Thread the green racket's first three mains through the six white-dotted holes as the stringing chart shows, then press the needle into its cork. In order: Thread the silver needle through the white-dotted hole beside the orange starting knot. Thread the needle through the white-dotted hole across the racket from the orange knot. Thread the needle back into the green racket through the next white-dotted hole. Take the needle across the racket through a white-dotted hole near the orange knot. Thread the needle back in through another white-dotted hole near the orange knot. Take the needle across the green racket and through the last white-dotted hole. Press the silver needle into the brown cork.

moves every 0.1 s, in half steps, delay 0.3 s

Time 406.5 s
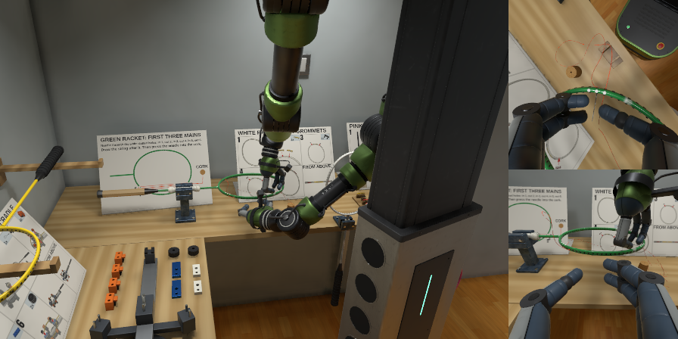C524 R504659531482524595597490521029t500476645i512522646m488522646e589580492 L525663568522597514446524419012t500515629i512486631m488486631e520568496

hold
hold
L501500498
hold
hold
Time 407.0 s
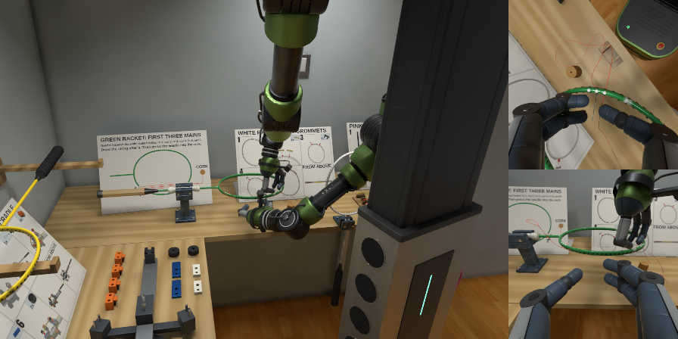C524 R504659531482524595597490521029t500476645i512522646m488522646e589580492 L525663568522597514446524419012t500515629i512486631m488486631e520568496

L502500499
hold
hold
hold
hold
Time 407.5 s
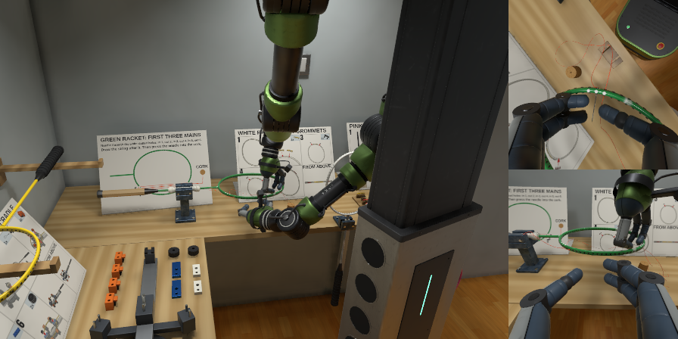C524 R504659531482524595597490521029t500476645i512522646m488522646e589580492 L525663568522597514446524419012t500515629i512486631m488486631e520568496

Lt500499500i500502500m500502500
Lt500495500i500505500m500505500
Li500505500m500505500
Lt500495500i500505500m500505500
Lt500495500i500505500m500505500
